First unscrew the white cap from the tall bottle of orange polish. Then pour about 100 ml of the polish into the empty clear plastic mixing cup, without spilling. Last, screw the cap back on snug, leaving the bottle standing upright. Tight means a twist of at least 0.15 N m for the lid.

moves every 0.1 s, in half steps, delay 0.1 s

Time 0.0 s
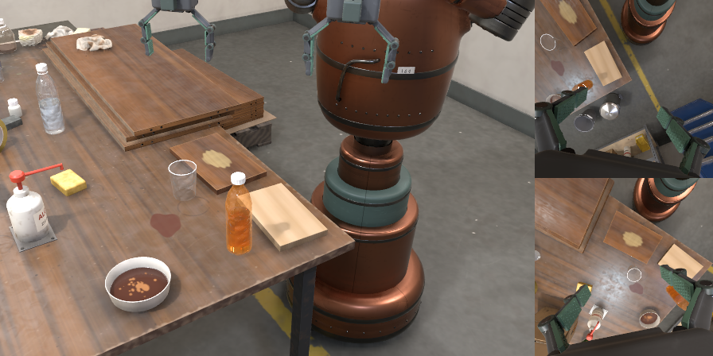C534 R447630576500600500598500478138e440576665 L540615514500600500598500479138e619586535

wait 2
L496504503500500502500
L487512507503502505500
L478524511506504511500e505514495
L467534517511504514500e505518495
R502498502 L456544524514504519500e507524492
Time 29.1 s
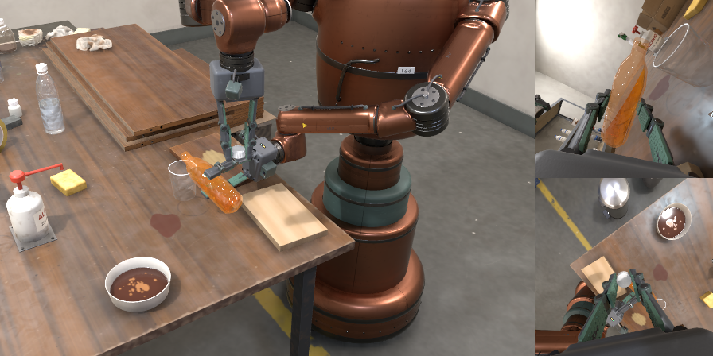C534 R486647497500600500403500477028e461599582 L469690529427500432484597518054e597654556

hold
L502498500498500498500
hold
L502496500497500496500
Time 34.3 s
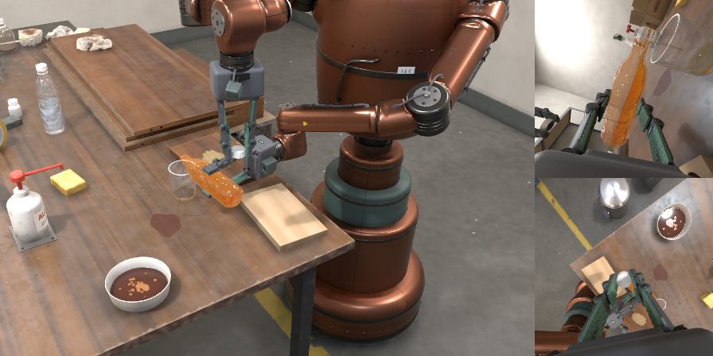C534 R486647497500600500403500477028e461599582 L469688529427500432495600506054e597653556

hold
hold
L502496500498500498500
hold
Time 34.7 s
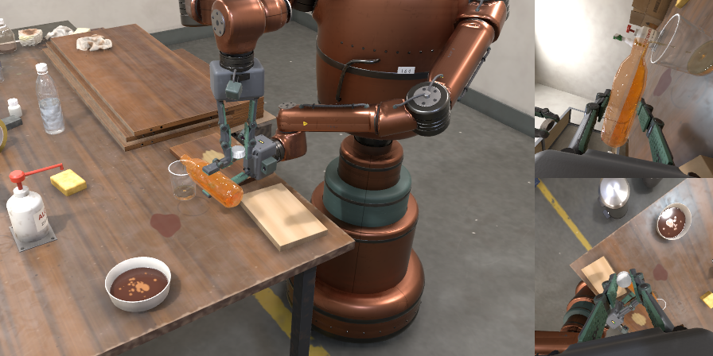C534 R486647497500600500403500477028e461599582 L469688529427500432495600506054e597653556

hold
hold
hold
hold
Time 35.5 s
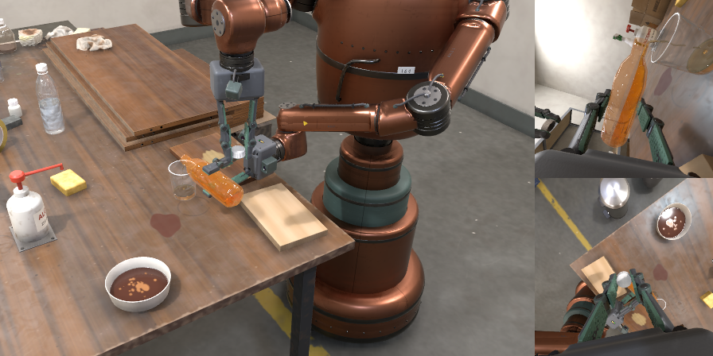C534 R486647497500600500403500477028e461599582 L469688529427500432495600505054e598653555

L500498502498500498500
hold
hold
hold
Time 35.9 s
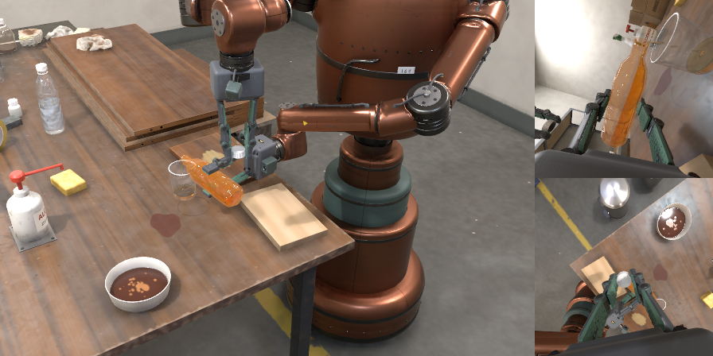C534 R486647497500600500403500477028e461599582 L469688529427500432496600504054e597653555

hold
hold
hold
hold
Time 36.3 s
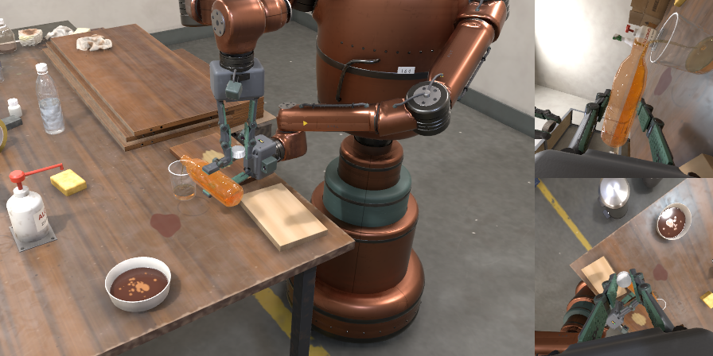C534 R486647497500600500403500477028e461599582 L469688529427500432496600504054e597652555

L502496500
hold
hold
L500498500498500498500
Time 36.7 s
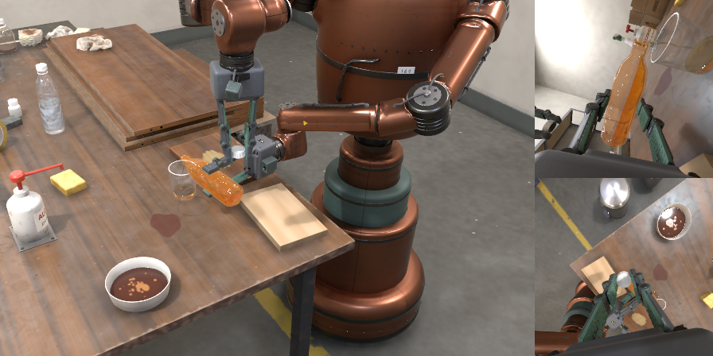C534 R486647497500600500403500477028e461599582 L469688529427500432496600504054e597652555

hold
hold
L500498502500500500500
hold
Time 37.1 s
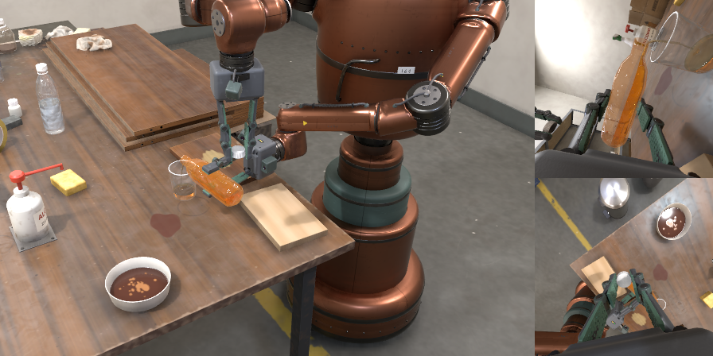C534 R486647497500600500403500477028e461599582 L469688529427500432497600503054e597652555

hold
hold
L502498500
hold
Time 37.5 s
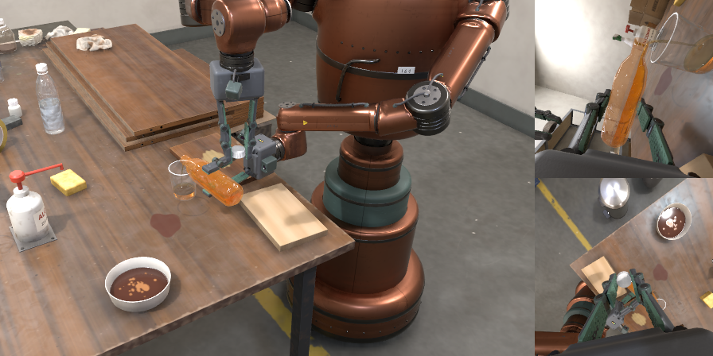C534 R486647497500600500403500477028e461599582 L469688529427500432497600503054e597652555

hold
hold
hold
hold
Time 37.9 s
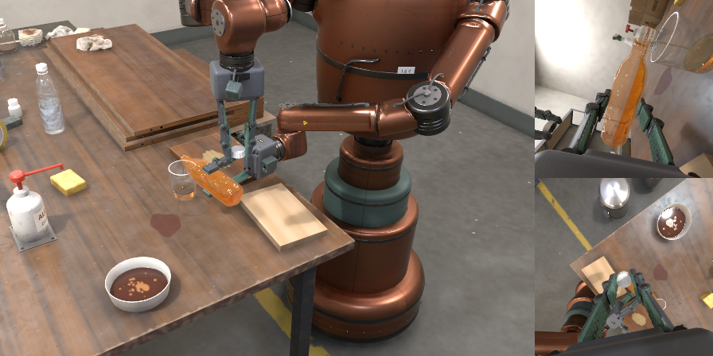C534 R486647497500600500403500477028e461599582 L469688529427500432497600503054e597652555

hold
hold
hold
hold
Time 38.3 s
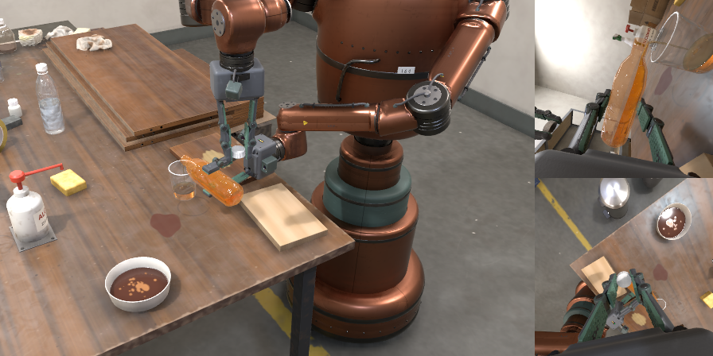C534 R486647497500600500403500477028e461599582 L469688529427500432497600503054e597652555

hold
hold
hold
hold
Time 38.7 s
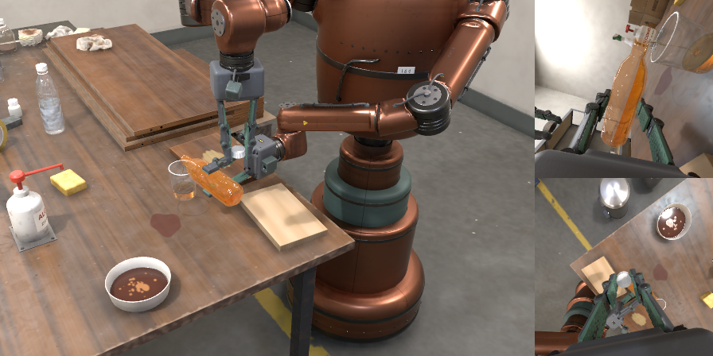C534 R486647497500600500403500477028e461599582 L469688529427500432497600503054e597652555

hold
hold
hold
hold
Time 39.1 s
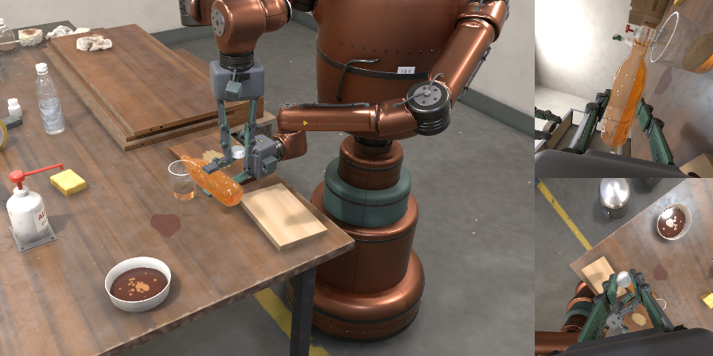C534 R486647497500600500403500477028e461599582 L469688529427500432497600503054e597652555

hold
hold
hold
hold
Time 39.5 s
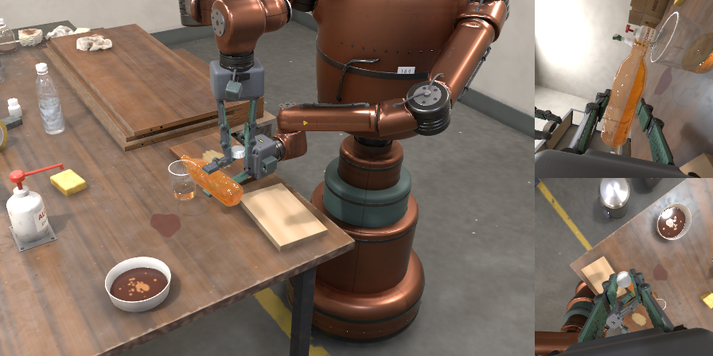C534 R486647497500600500403500477028e461599582 L469688529427500432497600503054e597652555

hold
hold
hold
hold
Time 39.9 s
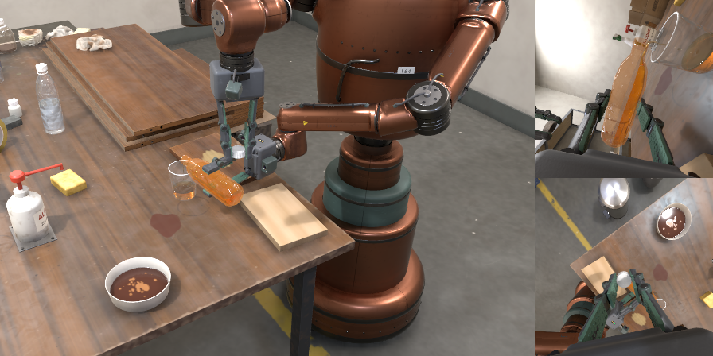C534 R486647497500600500403500477028e461599582 L469688529427500432497600503054e597652555

hold
hold
hold
hold
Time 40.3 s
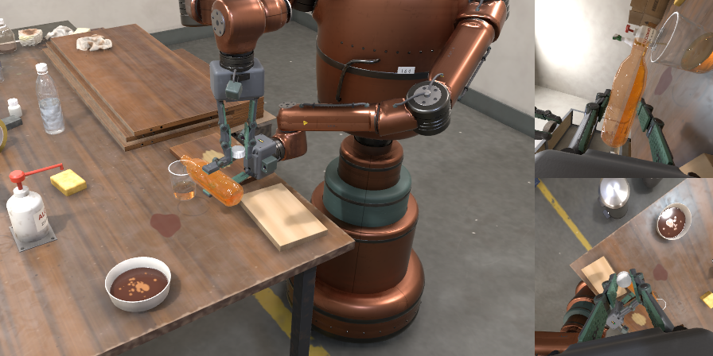C534 R486647497500600500403500477028e461599582 L469688529427500432497600503054e597652555

L500496500
hold
L500496502498500498500
hold
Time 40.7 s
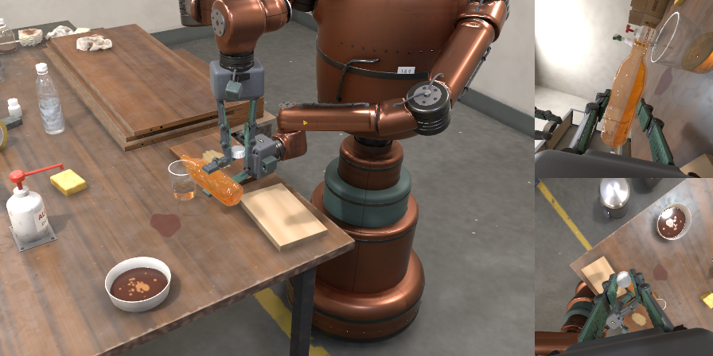C534 R486647497500600500403500477028e461599582 L469687528427500432497600503054e597652555

hold
hold
hold
hold
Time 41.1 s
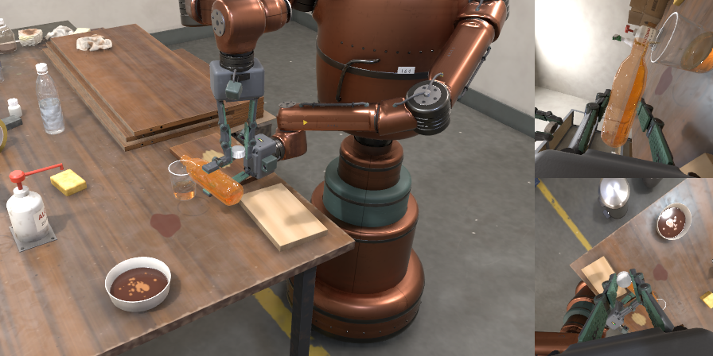C534 R486647497500600500403500477028e461599582 L469687529427500432498600502054e597652555

hold
hold
hold
hold
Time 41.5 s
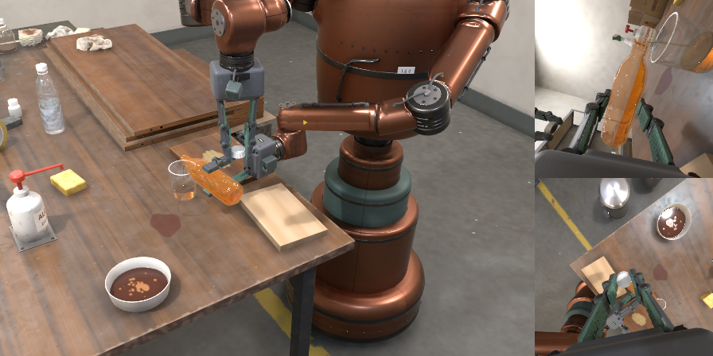C534 R486647497500600500403500477028e461599582 L469687529427500432498600502054e597652555

hold
L500496500
hold
hold
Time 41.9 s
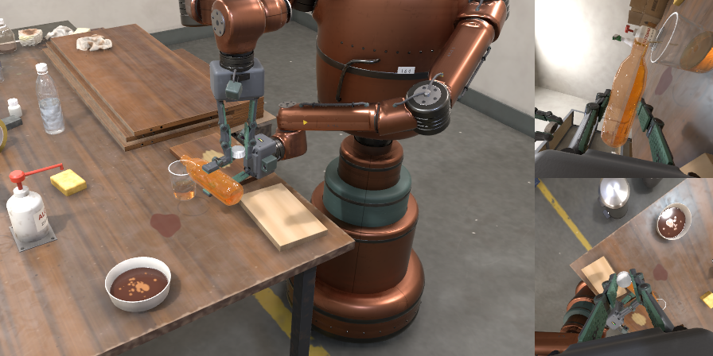C534 R486647497500600500403500477028e461599582 L469687529427500432498600502054e597652555

hold
hold
L502498500498500498500
hold
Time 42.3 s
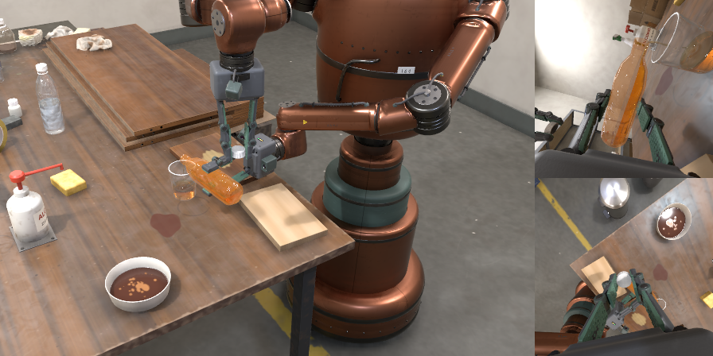C534 R486647497500600500403500477028e461599582 L469687529427500432498600502054e597652555

hold
hold
L500498502
hold
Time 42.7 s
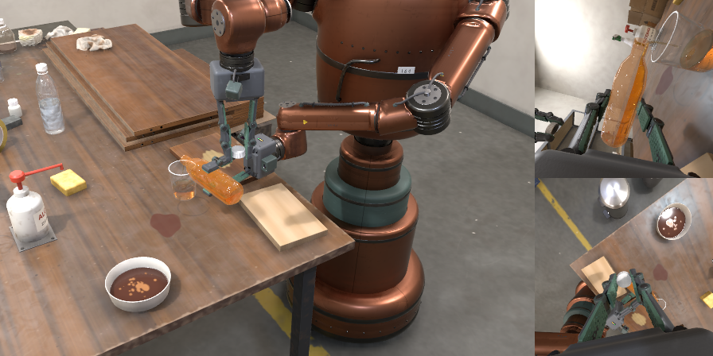C534 R486647497500600500403500477028e461599582 L469687529427500432498600502054e597652555

hold
hold
hold
hold
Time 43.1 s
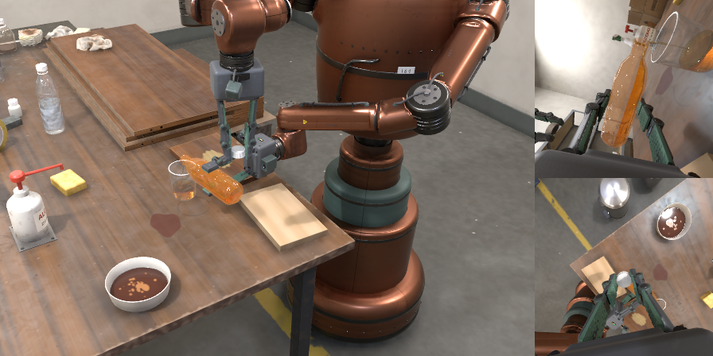C534 R486647497500600500403500477028e461599582 L469687529427500432498600501054e597652555

hold
hold
hold
hold
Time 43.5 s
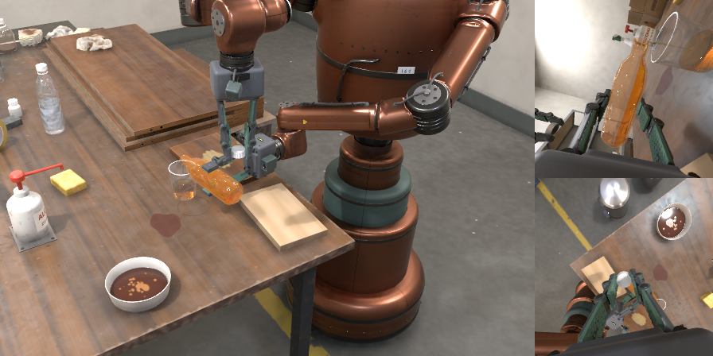C534 R486647497500600500403500477028e461599582 L469687529427500432498600501054e597652555

hold
hold
hold
hold
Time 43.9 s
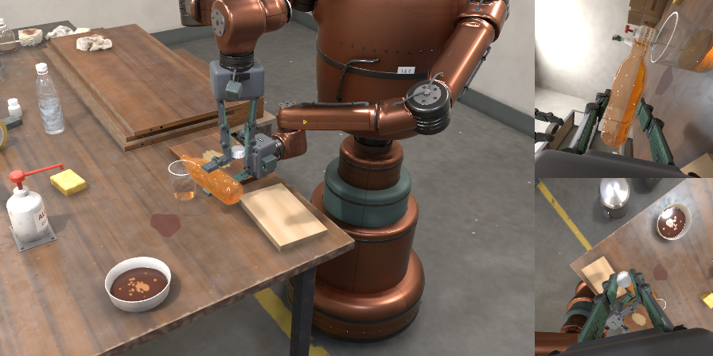C534 R486647497500600500403500477028e461599582 L469687529427500432498600501054e597652555

hold
hold
hold
hold
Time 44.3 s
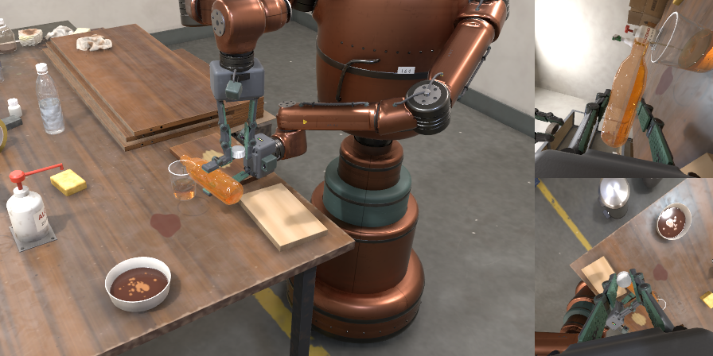C534 R486647497500600500403500477028e461599582 L469687529427500432498600501054e597652555

hold
hold
hold
hold
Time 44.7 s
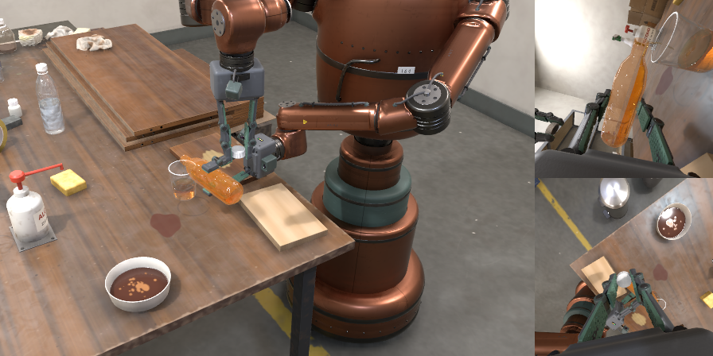C534 R486647497500600500403500477028e461599582 L469687529427500432498600501054e597652555

hold
hold
hold
hold
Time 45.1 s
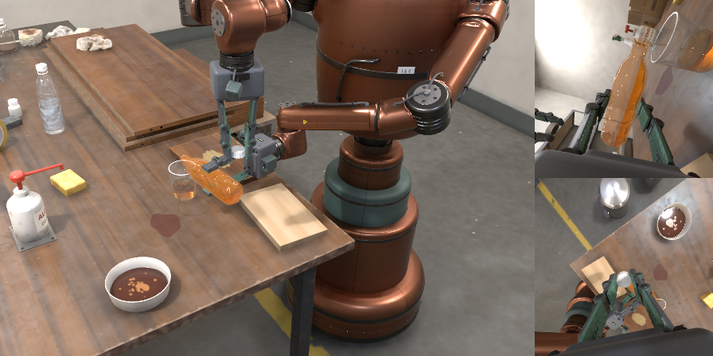C534 R486647497500600500403500477028e461599582 L469687529427500432498600501054e597652555

hold
hold
hold
hold
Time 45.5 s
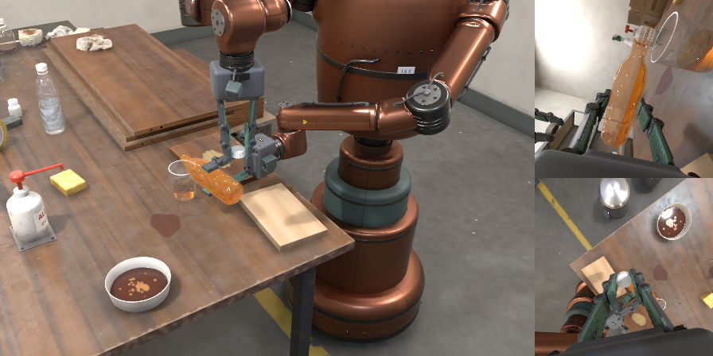C534 R486647497500600500403500477028e461599582 L469687529427500432498600501054e597652555

hold
hold
hold
hold
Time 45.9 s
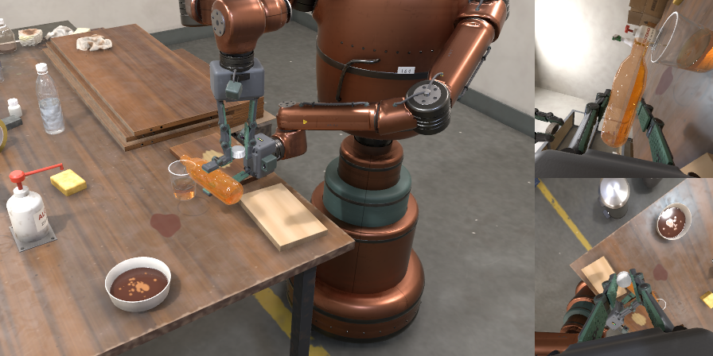C534 R486647497500600500403500477028e461599582 L469687529427500432498600501054e597652555

hold
L502498500498500498500
hold
hold
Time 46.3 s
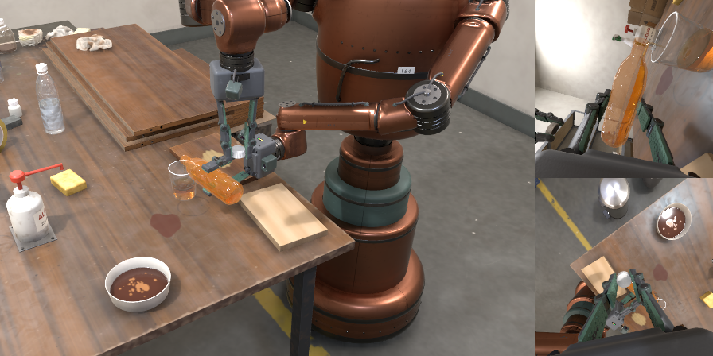C534 R486647497500600500403500477028e461599582 L469687529427500432499600501054e597652555

hold
L500498502
hold
hold
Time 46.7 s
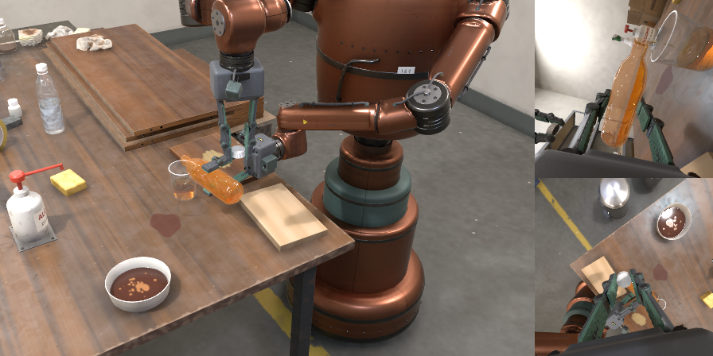C534 R486647497500600500403500477028e461599582 L469687529427500432499600501054e597651555

hold
L500498500
hold
hold
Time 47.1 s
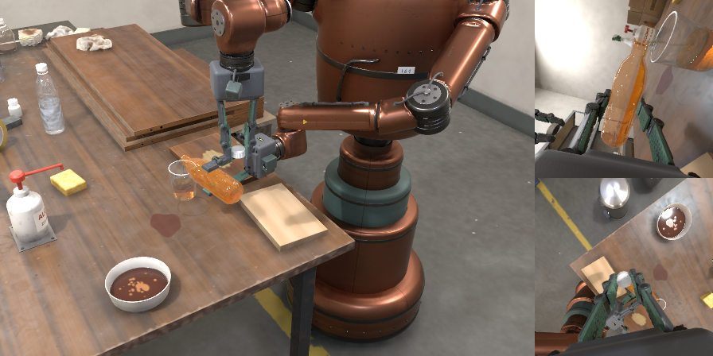C534 R486647497500600500403500477028e461599582 L469687529427500432499600501054e597651555

hold
hold
hold
hold
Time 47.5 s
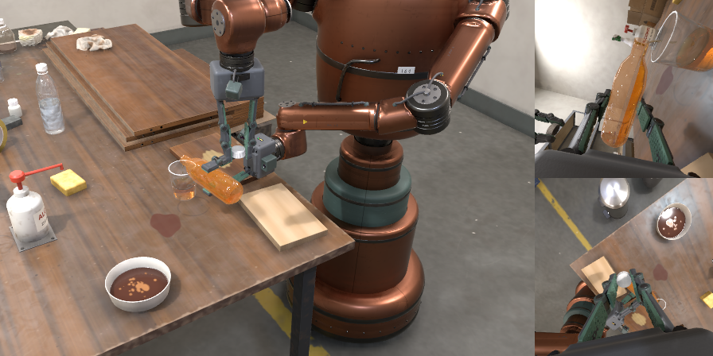C534 R486647497500600500403500477028e461599582 L469687529427500432499600501054e597651555

hold
hold
hold
hold
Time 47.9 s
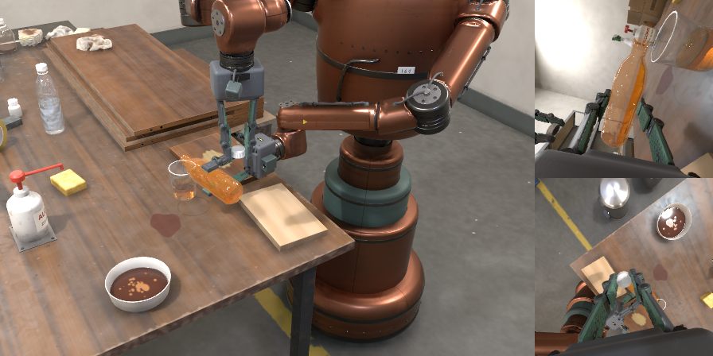C534 R486647497500600500403500477028e461599582 L469687529427500432499600501054e597651555

hold
hold
hold
hold
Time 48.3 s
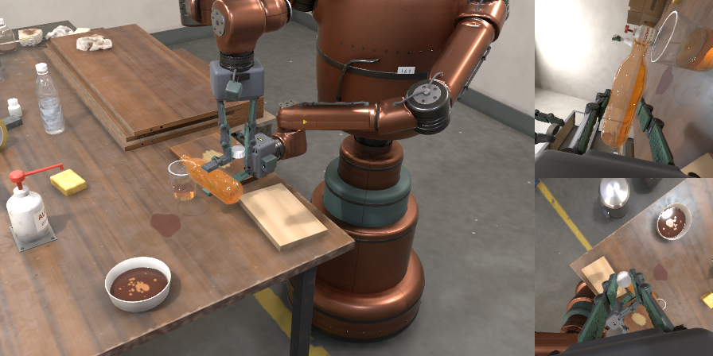C534 R486647497500600500403500477028e461599582 L469687529427500432499600501054e597651555

hold
hold
hold
hold
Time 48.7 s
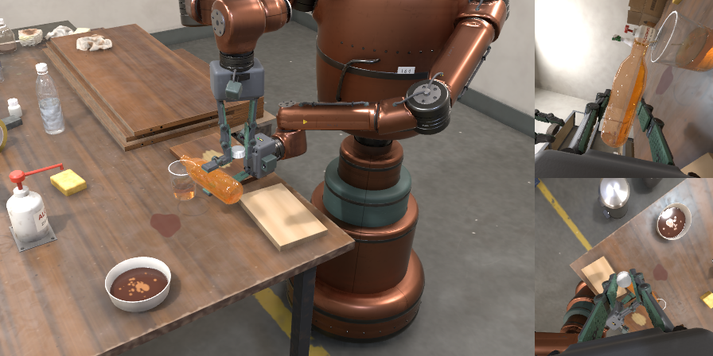C534 R486647497500600500403500477028e461599582 L469687529427500432499600501054e597651555

hold
hold
hold
hold
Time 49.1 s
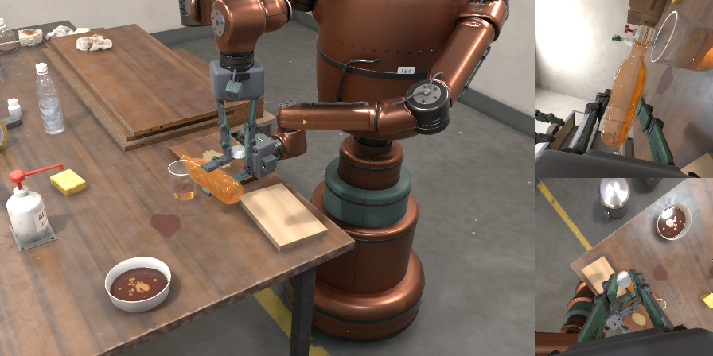C534 R486647497500600500403500477028e461599582 L469687529427500432499600501054e597651555

hold
hold
hold
hold
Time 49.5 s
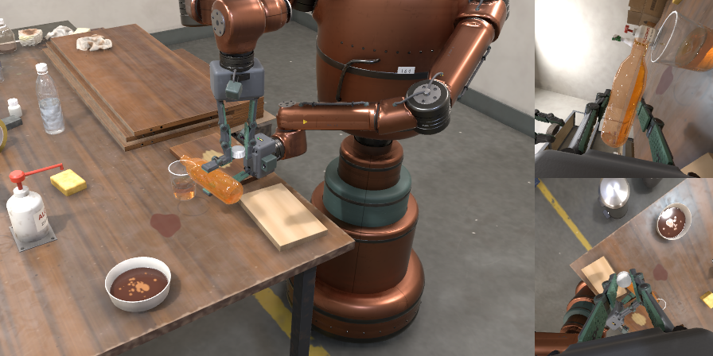C534 R486647497500600500403500477028e461599582 L469687529427500432499600501054e597651555

hold
hold
hold
hold
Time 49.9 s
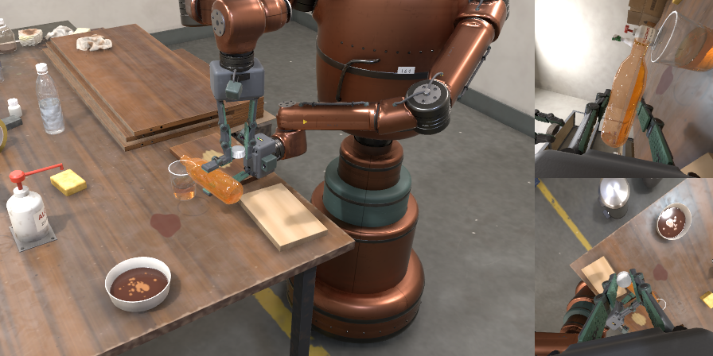C534 R486647497500600500403500477028e461599582 L469687529427500432499600501054e597651555

L502496502
hold
hold
hold
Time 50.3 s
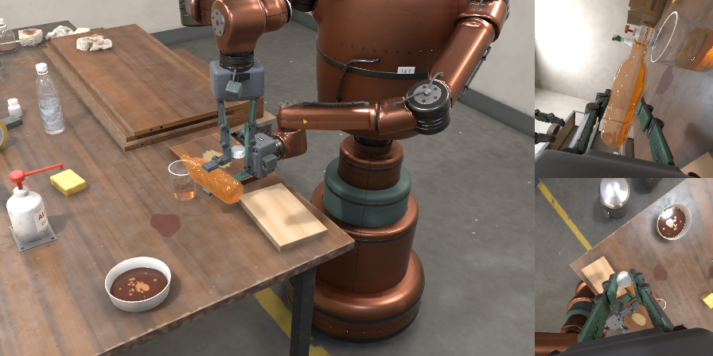C534 R486647497500600500403500477028e461599582 L469686529427500432499600501054e597651555

L500498500500500498500
hold
L500500500500500500500
L500502500500500502500
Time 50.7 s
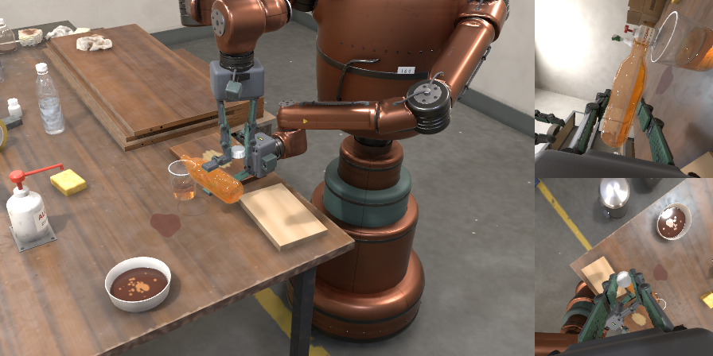C534 R486647497500600500403500477028e461599582 L469686529427500432500600500054e597651555

L502504500503500504500
L502506500505500505500
L502506500508500509500
L502506500510500510500e501508504
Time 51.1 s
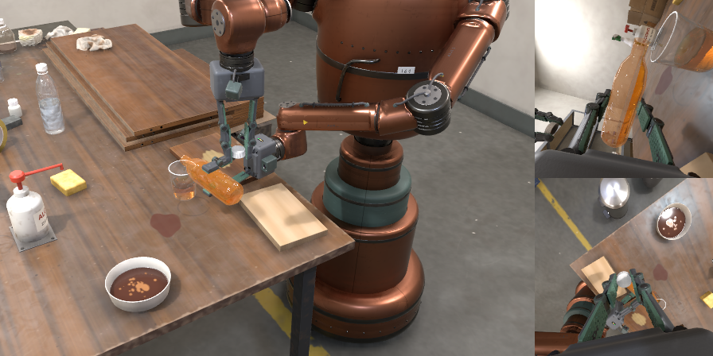C534 R486647497500600500403500477028e461599582 L469687529427500432498600502054e597652555

L500506502510500510500
L500508502512500510500
L500508502513500512500
L500506500513500514500
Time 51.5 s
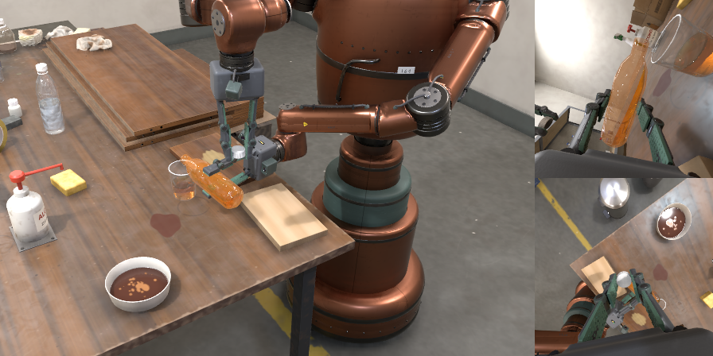C534 R486647497500600500403500477028e461599582 L469689529427500432492599508054e598653556

L500506502513500514500
L500504502513500512500
L500504502513500512500
L500502502510500510500
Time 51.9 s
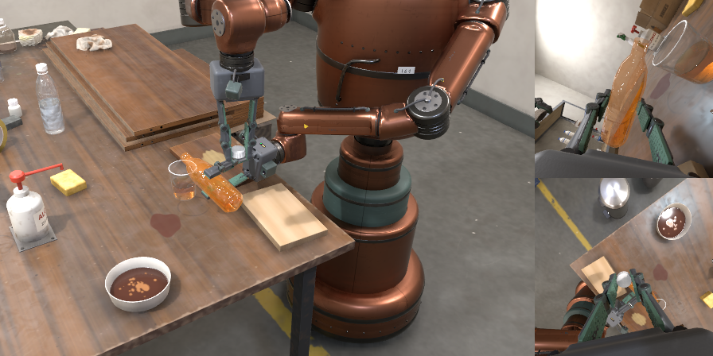C534 R486647497500600500403500477028e461599582 L469690529427500432485598516054e598656557

L498502502510500510500
L498502502508500509500
hold
L500500502503500504500
